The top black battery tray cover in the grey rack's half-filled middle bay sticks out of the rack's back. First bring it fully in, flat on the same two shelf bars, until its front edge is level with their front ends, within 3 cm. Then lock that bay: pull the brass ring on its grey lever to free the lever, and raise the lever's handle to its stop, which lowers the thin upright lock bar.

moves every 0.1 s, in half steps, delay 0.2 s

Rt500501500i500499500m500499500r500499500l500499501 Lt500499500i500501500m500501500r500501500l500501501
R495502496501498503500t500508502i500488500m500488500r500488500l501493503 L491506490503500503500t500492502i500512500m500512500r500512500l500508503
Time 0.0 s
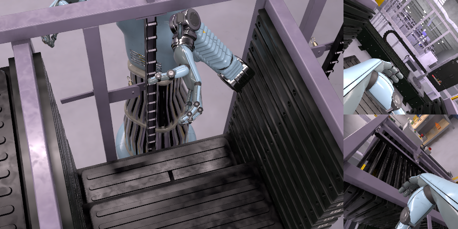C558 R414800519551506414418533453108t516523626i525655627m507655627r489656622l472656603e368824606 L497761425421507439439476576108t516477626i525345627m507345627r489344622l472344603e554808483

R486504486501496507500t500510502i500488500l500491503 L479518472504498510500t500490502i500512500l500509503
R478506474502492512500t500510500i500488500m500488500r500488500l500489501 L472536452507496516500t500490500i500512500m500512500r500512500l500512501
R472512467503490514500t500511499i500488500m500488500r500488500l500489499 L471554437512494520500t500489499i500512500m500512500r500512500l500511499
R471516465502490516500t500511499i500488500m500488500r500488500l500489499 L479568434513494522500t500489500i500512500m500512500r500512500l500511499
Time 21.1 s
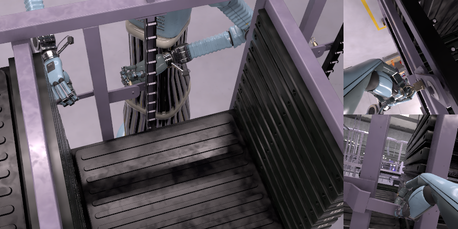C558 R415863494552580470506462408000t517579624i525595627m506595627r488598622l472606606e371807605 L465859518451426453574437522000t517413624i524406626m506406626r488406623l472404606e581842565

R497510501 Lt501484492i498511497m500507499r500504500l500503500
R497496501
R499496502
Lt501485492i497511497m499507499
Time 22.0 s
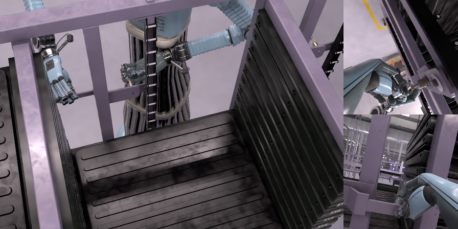C558 R415860494552580470506462408000t517579624i525595627m506596627r488598622l472606606e370805606 L464860520451426453574436522000t517411623i525409627m506409627r488410623l472407606e581842567

R501490503496500516500 L488512508
R501490503496500516500 L488512508
R501492503497502514500 L488512508
R501492503497502512500 L490510504
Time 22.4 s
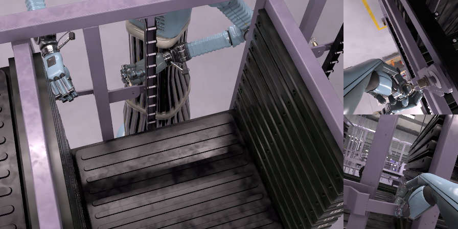C558 R415856494544584468511460409000t517579624i525595627m506596627r488598622l472606606e370805608 L465861520451426453574437522000t516410623i525409627m506409627r488410623l472407606e580842566

R499492504497500507500 L493510497
R499492504 L496510490
L496510488
L494508487
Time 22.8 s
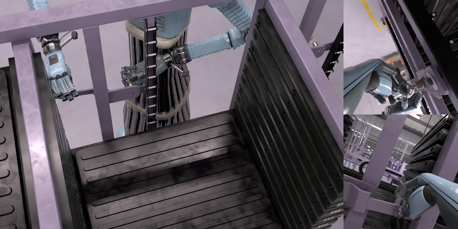C558 R415855495536587468513461409000t517579624i525595628m506595628r488598622l472606606e371807610 L465861518452426454575437523000t516411623i524410627m506409627r488410623l472407606e581843564

L494508489
hold
hold
Rt501506497i499494498m500496498r500499500 L494506493t503486493i498508496m500503499r500498500l500499500
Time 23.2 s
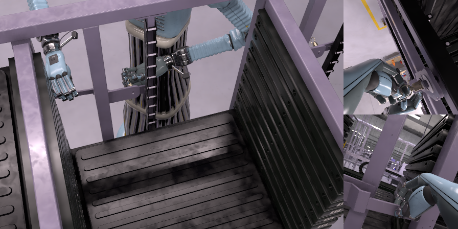C558 R415855495537587467513460409000t516579624i525595628m506596628r488599622l472606606e371807610 L465862517451426454575437521000t515412623i524410628m506410627r488410623l472407606e581842562

Rt500501500i500499500m500499500r500499500 Lt502497498i500499498m500496500r500492500l500493500
Rt500498500i500502500m500502500r500502500l500502500 Lt502509502i501489499m500492500r500490500l500490501
Rt500497503i500504500m500504500r500504499l500505500 Lt502512503i501489500m500486501r500489500l500489500
Rt500496501i500504499m500504499r500505499l500505500 Lt502513503i501488500m500485501r500491500l500491499
Rt499494501 Lt500513502i500494501m500489501l500494499
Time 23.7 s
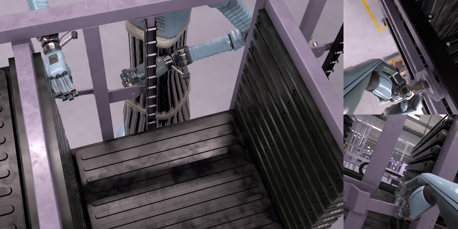C558 R415855495537587467513460409004t516577625i525598628m506598629r488600623l472607606e371807610 L465862517450427454574436521000t515417624i525403627m506406626r488402623l472399607e581842562

Rt500501500l500499500 Lt500506500m500497500
Rt500504498 Lt500501500
Rl500498500 Lt500497500
hold
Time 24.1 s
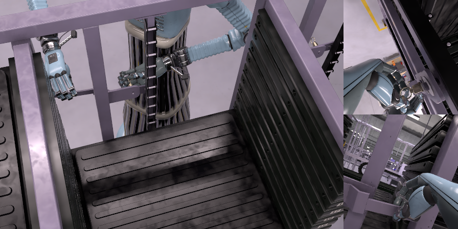C558 R415854495537587467513460409011t516573627i525601628m506601628r488604622l472610606e371807611 L464862516450427454574436521019t516430627i525395628m506393627r488395623l472391606e581843562

hold
hold
hold
hold
hold
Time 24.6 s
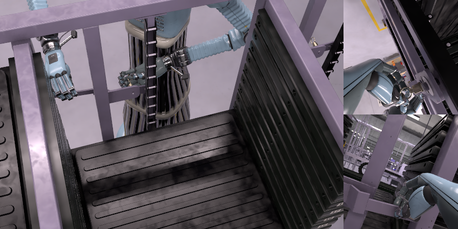C558 R415855495537587467513460409007t516578624i525601628m506601628r488605622l472609606e371807611 L464862516450427454574436521016t516427627i525395628m506394627r488394623l472391606e581843562

hold
R497492503t500496503i500513500m500513500r500510500l500508500 L505508504501500498500t500505502i500489499m500489500r500488500l500489500
R490476509t500482504i500521500m500519500r500518500l500513499 L514518512501500496500t500513501i500483499m500484500r500483500l500484500
R484460519t500482503m500518499r500514501l500512499 L526530521503500493500i500485500m500486500r500487500l500486500
R476446529m500510499r500509500l500509500 L535542531504500489500r500493499
R472444538t500492500 L542542536503500486500t499509500i500498500
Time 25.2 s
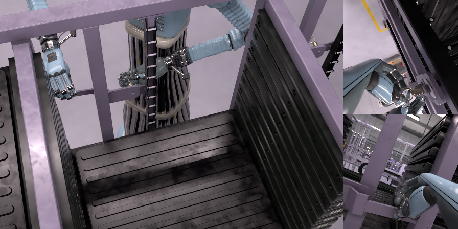C558 R414852496537587467513460409024t516572627i525613628m507612628r488614622l472617607e371804612 L466864517449428453573435521031t516432628i525385627m506385627r488384623l472381607e582842562

R472454549t500497499 L545538537503500486500t500505499l500499500
R476466549t501499498 L541530532503500486500t500501498
R483478538 L533520524503500488500
R491488522 L521512513502500494500
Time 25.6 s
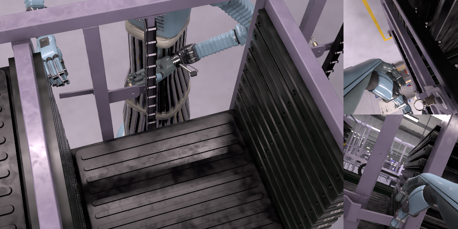C558 R408841504536587467513460409049t516556629i525622628m507622627r488623622l472625606e369789619 L474873524442435451566427519051t516445628i525378627m506378627r488377622l472375606e587837565

R496496509
L500500500
hold
hold
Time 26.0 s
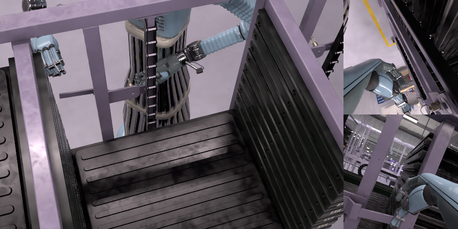C558 R405838510537587467513460409049t516556628i525622628m507622627r488623622l472626606e371781624 L479877527439439450562424518049t516444628i525378627m506378627r488377622l472374606e590833567

hold
hold
hold
hold
